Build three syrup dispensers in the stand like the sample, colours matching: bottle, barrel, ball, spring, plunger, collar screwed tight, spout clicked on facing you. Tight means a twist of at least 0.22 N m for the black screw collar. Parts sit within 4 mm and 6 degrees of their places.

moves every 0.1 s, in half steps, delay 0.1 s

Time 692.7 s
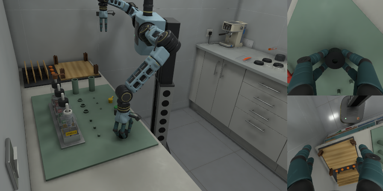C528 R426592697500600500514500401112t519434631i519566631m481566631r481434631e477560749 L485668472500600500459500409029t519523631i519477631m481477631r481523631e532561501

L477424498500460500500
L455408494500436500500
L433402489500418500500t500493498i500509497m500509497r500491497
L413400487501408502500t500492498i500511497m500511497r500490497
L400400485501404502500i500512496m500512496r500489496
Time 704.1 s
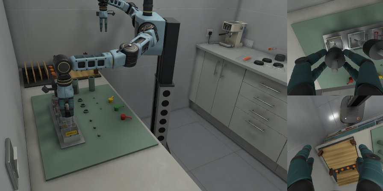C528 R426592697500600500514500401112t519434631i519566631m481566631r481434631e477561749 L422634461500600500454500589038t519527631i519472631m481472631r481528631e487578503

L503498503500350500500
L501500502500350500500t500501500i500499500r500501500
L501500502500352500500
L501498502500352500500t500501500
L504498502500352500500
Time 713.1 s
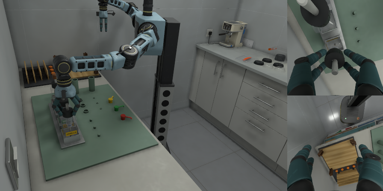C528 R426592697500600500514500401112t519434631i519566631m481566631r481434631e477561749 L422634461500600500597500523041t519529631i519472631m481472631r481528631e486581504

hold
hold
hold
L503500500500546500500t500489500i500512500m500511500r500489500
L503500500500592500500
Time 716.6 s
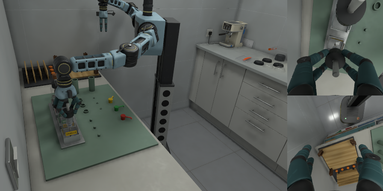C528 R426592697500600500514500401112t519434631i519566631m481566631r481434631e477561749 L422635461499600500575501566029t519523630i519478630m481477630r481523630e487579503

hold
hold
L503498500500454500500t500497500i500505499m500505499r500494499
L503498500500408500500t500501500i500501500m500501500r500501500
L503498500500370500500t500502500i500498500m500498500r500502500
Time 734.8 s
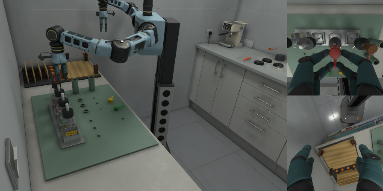C528 R426592697500600500514500401112t519434631i519566631m481566631r481434631e477561749 L401616510500600499453501588023t519520630i519480630m481491631r481510631e476576508

L499508498502500490500
L500512500
L501514502500500497500
L503514500
L503514500
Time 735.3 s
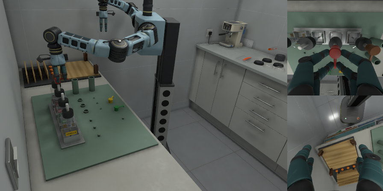C528 R425592697500600500514500401112t519434631i519566631m481566631r481434631e477561749 L401618509505600501453502588023t519520630i519480630m481491631r481510631e474576510

L503514500
L503514500
L501514502
L503512500
L503512500
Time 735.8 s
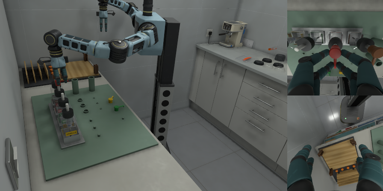C528 R426592697500600500514500401112t519434631i519566631m481566631r481434631e477561749 L401621509505600501453502588023t519520630i519480630m481491631r481510631e474577510

L503510500
hold
L503498500
hold
hold
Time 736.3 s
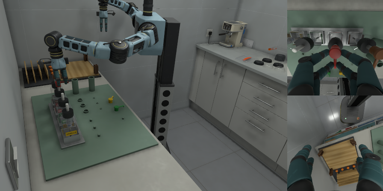C528 R426592697500600500514500401112t519434631i519566631m481566631r481434631e477561749 L401622509505600501453502588023t519520629i519480630m481491631r481510631e474578510

hold
hold
hold
Lt500494499m500510496r500489495
Lt500497499i500505498m500505498r500495498
Lt500501500i500499500m500499500r500501500
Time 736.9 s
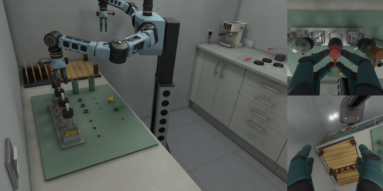C528 R426592697500600500514500401112t519434631i519566631m481566631r481434631e477561749 L401622509505600501453502588023t519520630i519480630m481491631r481510631e474578510

Lt500502500i500498500m500498500r500502500
Lt500504500i500496500m500496500r500504500
Lt500508501i500492501m500485500r500515500
Lm500485500r500515500
Lt500502501i500498501
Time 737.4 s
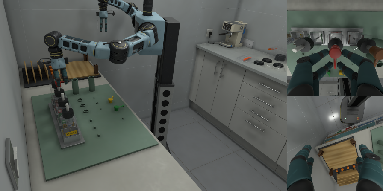C528 R426592697500600500514500401112t519434631i519566631m481566631r481434631e477561749 L401622509505600501453502588036t519526630i519474631m481482631r481518631e474578510

hold
L503492500r500502500
L503478500
L501468502
L501464502
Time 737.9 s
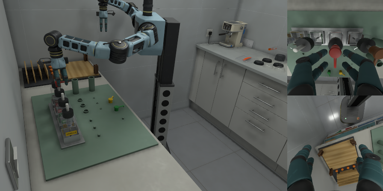C528 R426592697500600500514500401112t519434631i519566631m481566631r481434631e477561749 L401620509505600501453502588037t519527631i519474631m481473631r481526631e474577510

L501472502
hold
hold
L503496500
hold
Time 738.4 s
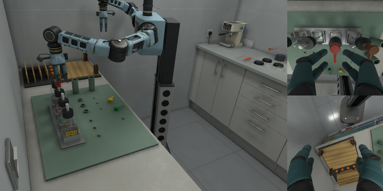C528 R426592697500600500514500401112t519434631i519566631m481566631r481434631e477561749 L401616509505600501453502588037t519527631i519474631m481473631r481526631e474576510

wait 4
L504498502
hold
hold
L503500500
hold
hold
Lt500495500i500506500m500505500r500495500
L499498498
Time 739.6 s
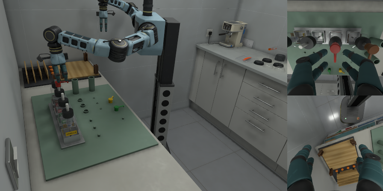C528 R426592697500600500514500401112t519434631i519566631m481566631r481434631e477561749 L401616509505600501453502588035t519526631i519475631m481474631r481526631e474576510

L495498497t500495500i500506500m500505500r500495500
L490498495t500495500i500506500m500505500r500495500
L489498493t500495500i500506500m500505500r500495500
L489498493t500495500i500506500m500505500r500495500
L489500493t500495500i500506500m500505500r500495500
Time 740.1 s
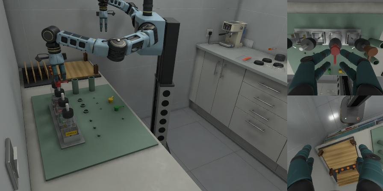C528 R426592697500600500514500401112t519434631i519566631m481566631r481434631e477561749 L399616508505600501453501588017t518517631i519484631m481482631r481518631e472575511

L489500493t500495500i500506500m500505500r500495500
L491500492t500495500i500506500m500505500r500495500
L491498492t500495500i500506500m500505500r500495500
L489498493t500495500i500506500m500505500r500495500
L489498493t500495500i500505500m500505500r500495500
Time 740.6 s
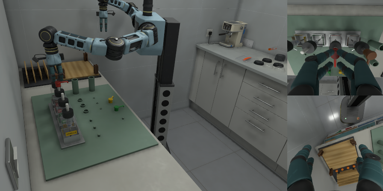C528 R426592697500600500514500401112t519434631i519566631m481566631r481434631e477561749 L396616507505600501453501588001t518510631i519492632m481489631r481511631e469574513

L489498493t500495500m500505500r500495500
L489498493t500496500m500505500r500495500
L489498493t500498499i500504498m500502499r500498499
L489500493t500496498i500508497m500505498r500495498
L490500495t500496498r500495497
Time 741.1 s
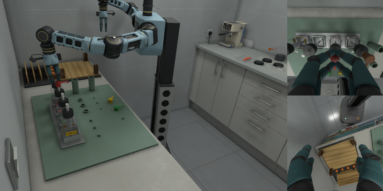C528 R426592697500600500514500401112t519434631i519566631m481566631r481434631e477561749 L394616505505600501453501588000t518507631i519494632m481493631r481507631e466573516

L495504497i500507497m500505498r500495498
L499508498
L502512499
L503512500i500506497
L503512500
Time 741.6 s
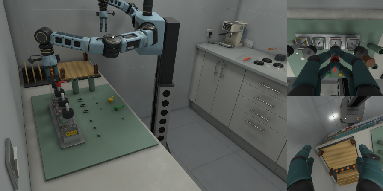C528 R426592697500600500514500401112t519434631i519566631m481566631r481434631e477561749 L392618505505600501453502588000t518507631i519495632m481493631r481506631e465574517

L503512500
L503516500t500497498
L502520499i500505497
L502524499
L502528496t500497499
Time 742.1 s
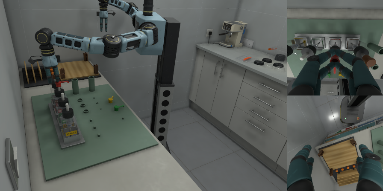C528 R426592698500600500514500401112t519434631i519566631m481566631r481434631e477561749 L393618505505600501453501588000t518507630i519494631m481493630r481506630e464574517

L502530496m500504499r500496499
L502534496
L499502496
Lt500498499r500497499
hold
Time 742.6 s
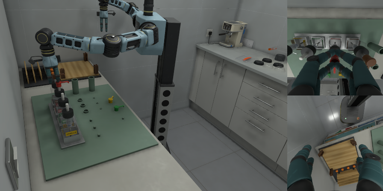C528 R426592698500600500514500401112t519434631i519566631m481566631r481434631e477560749 L393618506505600501453502588000t518507631i519494631m481493630r481506630e464574518

Li500504498
hold
hold
L504492499m500503499
L504480499
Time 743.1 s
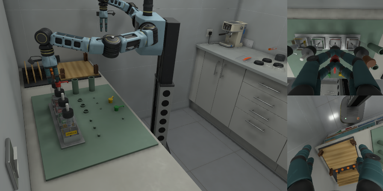C528 R426592697500600500514500401112t519434631i519566631m481566631r481434631e477561749 L392618505505600501453502588000t518507631i519494631m481493630r481506630e464574517

L504466499
L506458500
L504466502
hold
L503492500t500498499
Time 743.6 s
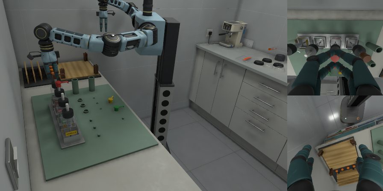C528 R426592697500600500514500401112t519434631i519566631m481566631r481434631e477561749 L393612505505600501453501588000t518507631i519494631m481493630r481506630e464571517

hold
hold
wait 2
Lt500499499i500503498r500497499
Lt500505500i500496500m500497500r500504500
Lt500516501i500483501m500485501r500515501
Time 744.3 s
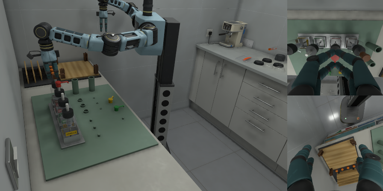C528 R426592697500600500514500401112t519434631i519566631m481566631r481434631e477561749 L393612505505600501453502588000t518508630i519494631m481493630r481507630e464571517

Lt500523501i500475501m500478501r500522501
Lm500480500r500520500
Lr500512500
Lt500503500
Li500499500m500498500
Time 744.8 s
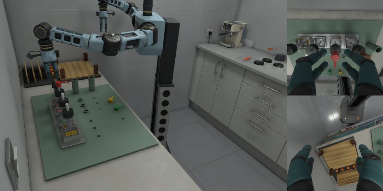C528 R426592697500600500514500401112t519434631i519566631m481566631r481434631e477561749 L392612505505600501453502588044t518531631i519470632m481471631r481528631e464571517

Lt500499500i500500499
hold
Li500501500
Lt500499500i500501500m500501500
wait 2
B499502499
B495510495
B489520488
B484531482
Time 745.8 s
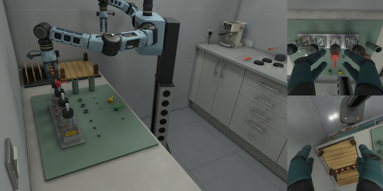C528 R427592697501600500513499401112t519434631i519566631m481566631r481434631e482561746 L392612505505600500453502588043t518530631i519470631m481471631r481529631e465571515

B480541477
B476549473
B473554470
B471558467
B471560466
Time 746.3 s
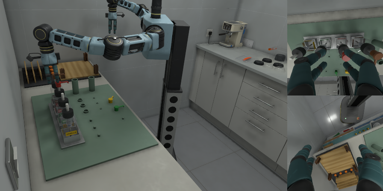C528 R450592682500600500504500400112t519434631i519566631m481566631r481434631e510561725 L397612494505600500462501592043t518529631i519470631m481471631r481529631e470571497

L501498501 B471560466
B472557468
B474552471
B477545475
B481537479
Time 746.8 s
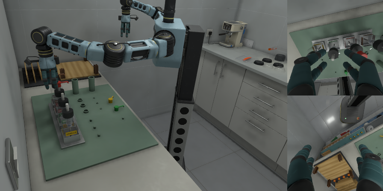C528 R475592661500600500492500400112t519434631i519566631m481566631r481434631e539561698 L400612481505600500473501596043t518529631i519470631m481471631r481529631e473571477

B486527484
B492517490
hold
hold
hold
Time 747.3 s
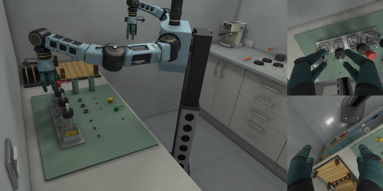C528 R483592653500600500488500401112t519434631i519566631m481566631r481434631e546561690 L401612477505600500477501597043t518529631i519470631m481471631r481529631e473571471

hold
hold
hold
hold
hold
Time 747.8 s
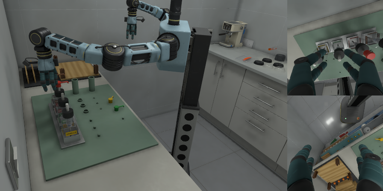C528 R483592654500600500488500401112t519434631i519566631m481566631r481434631e546561691 L401612477505600500477502597043t518529631i519470631m481471631r481529631e473571471

hold
hold
hold
hold
hold
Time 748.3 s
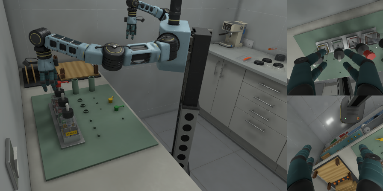C528 R483592654500600500488500401112t519434631i519566631m481566631r481434631e546561690 L401612477505600500477502597043t518529631i519470631m481471631r481529631e473571471

L506500502
L521504515500498500500
L542512531500496500500
L570522553501492503500
L595528570501488503500
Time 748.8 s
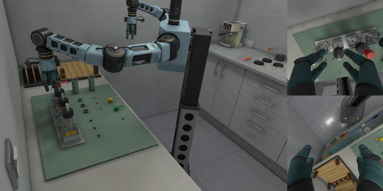C528 R483592654500600500488500401112t519434631i519566631m481566631r481434631e546561690 L404613480505600499476502597043t518529631i519470631m481471631r481529631e477574465

L610536580502486501500
L617544585503486499500
L615552586503486499500
L614556585503486499500
L614560585503486499500
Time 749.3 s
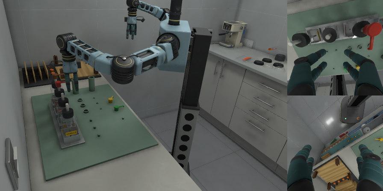C528 R483592654500600500488500401112t519434631i519566631m481566631r481434631e546561690 L422620494502600499468501595043t518529631i519470631m481471631r481529631e486579456

L612562584501486498500
L612564584500486500500
L612562584500486500500
L612562584502486501500
L612562584503486499500
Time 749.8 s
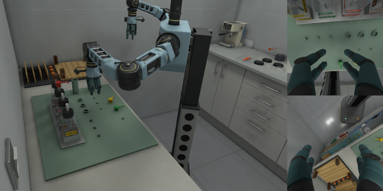C528 R483592654500600500488500401112t519434631i519566631m481566631r481434631e546561690 L447634513501600499458501591043t518529631i519470631m481471631r481529631e492585452

L611564583503486499500
L609564582502486501500
L599566575502486501500
L585568563502488501500
L560564543
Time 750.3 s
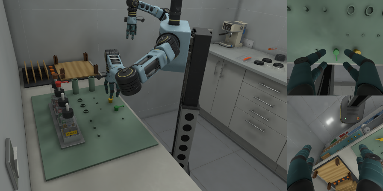C528 R483592654500600500488500401112t519434631i519566631m481566631r481434631e546561690 L467647529500600499449500586043t518529631i519470631m481471631r481529631e490594457

L536554525502494501500
L518534510
L508518503
hold
hold
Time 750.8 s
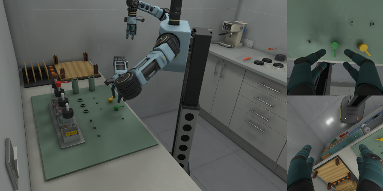C528 R483592654500600500488500401112t519434631i519566631m481566631r481434631e546561690 L473656534500600500446500584043t518529631i519470631m481471631r481529631e490598459

hold
L501516498
L501536498500498500500
L501556498
L502564497
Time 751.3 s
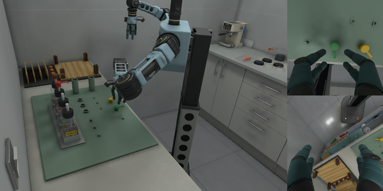C528 R483592654500600500488500401112t519434631i519566631m481566631r481434631e546561690 L473660534500600500446500584043t518529631i519470631m481471631r481529631e491599460

L501558498500498500500
L501548498
L501530498
hold
hold
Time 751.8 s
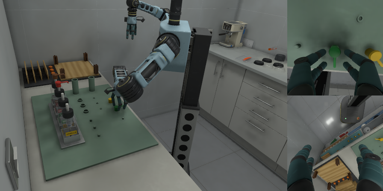C528 R483592654500600500488500401112t519434631i519566631m481566631r481434631e546561690 L473669534500600500445500584043t518529631i519470631m481471631r481529631e492602461

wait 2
Lt500494500i500505500m500505500r500495500
hold
Lt500494500i500505500m500505500r500495500
Lt500494500i500505500m500505500r500495500
Lt500494500i500505500m500505500r500495500
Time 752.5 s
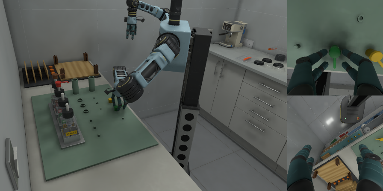C528 R483592654500600500488500401112t519434631i519566631m481566631r481434631e546561690 L473669534500600500445500584032t518523631i519475631m481476631r481525631e492602461

Lt500494500i500505500m500505500r500495500
Lt500499500i500501500m500505500r500495500
Lm500505500r500495500
Lm500505500r500495500
Lm500505500r500495500
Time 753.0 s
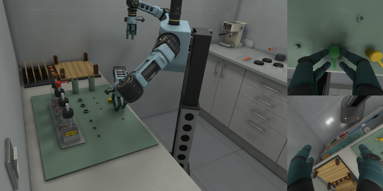C528 R483592654500600500488500401112t519434631i519566631m481566631r481434631e546561690 L473669534500600500445500584027t518520632i519477632m481483631r481517631e492602461

Lm500505500r500495500
Lm500505500r500495500
Lm500505500r500495500
Lm500505500r500495500
Lm500501500r500495500
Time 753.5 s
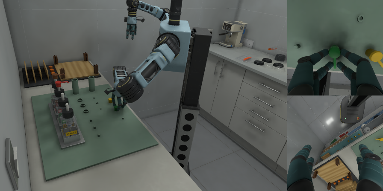C528 R483592654500600500488500401112t519434631i519566631m481566631r481434631e546561690 L473669534500600500445500584027t518520632i519477632m481489631r481511631e492602461

Lt500496498i500505498m500504498r500496498
Lt500492498i500511497m500509496r500492496
Lt500490496i500515495m500515493r500488493
L501486498t500491497
L499462497m500513494
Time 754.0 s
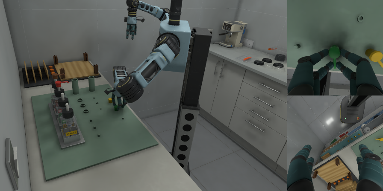C528 R483592654500600500488500401112t519434631i519566631m481566631r481434631e546561690 L473669534500600500445500584023t519518631i519478631m481490631r481509631e492602461

L487434487500502500500
L465412469r500488495
L442402450500504500500
L423402435
L412408427500504500500
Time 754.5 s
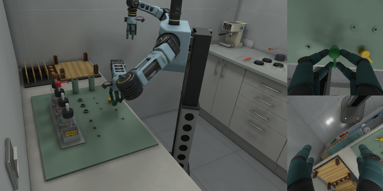C528 R483592654500600500488500401112t519434631i519566631m481566631r481434631e546561690 L467655529500600500446500584023t519518631i519478631m481490631r481509630e492594456

L408412422500504500500
L406414421500504500500
L406412421500504500500
L406412421500504500500e493456493
L407414424500504500500
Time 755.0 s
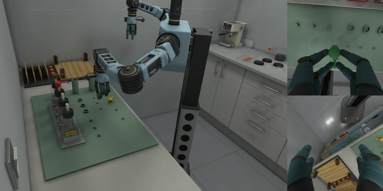C528 R483592654500600500488500401112t519434631i519566631m481566631r481434631e546561690 L448637513500600500449500586023t519518631i519478631m481490631r481509631e493584451

L407414424
L406414421499504502500
L406414421499504502500
L406414421499504502500
L410428426499504502500
